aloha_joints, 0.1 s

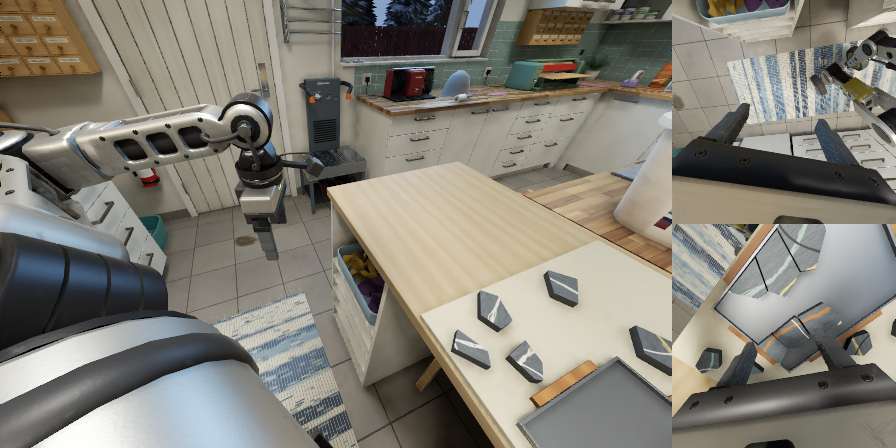R joints 138 90 -129 133 -84 96 -76, 293 -338 112, 0 0 -100, 87 49 0, 80. L joints 120 92 -110 133 -84 97 -8, 288 343 114, 1 -1 -100, -77 -64 0, 92. Torso joints 428. Base. Head 38 40. Camera 107 53 411, 60 47 -64, 62 -79 0
[2.093, 1.604, -1.918, 2.326, -1.462, 1.697, -0.144, 0.83, 2.408, 1.566, -2.251, 2.313, -1.460, 1.681, -1.331, 0.73, 0.428, 0.000, 0.000, 0.000, 0.668, 0.698]

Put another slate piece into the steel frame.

[2.092, 1.597, -1.918, 2.325, -1.461, 1.696, -0.139, 0.83, 2.409, 1.572, -2.250, 2.315, -1.462, 1.684, -1.333, 0.73, 0.428, 0.000, 0.000, 0.074, 0.667, 0.698]
